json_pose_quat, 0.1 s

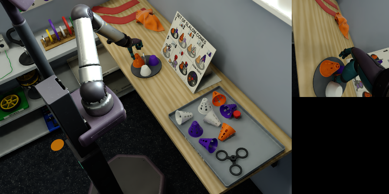R 497 357 103, 8 -11 -99, 82 57 0, 74, tips 15 2 125, 24 91 126, 6 91 125, -10 40 66, -21 39 60. Base. Camera -191 -992 1434, 29 58 -76, 79 -60 -16
{"arm": {"position": [0.497, 0.357, 0.103], "rotation": [0.063, 0.464, 0.883, -0.030], "gripper": 0.074, "thumb": [0.015, 0.002, 0.125], "index": [0.024, 0.091, 0.126], "middle": [0.006, 0.091, 0.125], "ring": [-0.010, 0.040, 0.066], "little": [-0.021, 0.039, 0.060]}, "base": [0.000, 0.000, 0.000]}

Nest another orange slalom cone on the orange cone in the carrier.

{"arm": {"position": [0.497, 0.355, 0.136], "rotation": [0.063, 0.463, 0.884, -0.031], "thumb": [0.015, 0.002, 0.124]}}
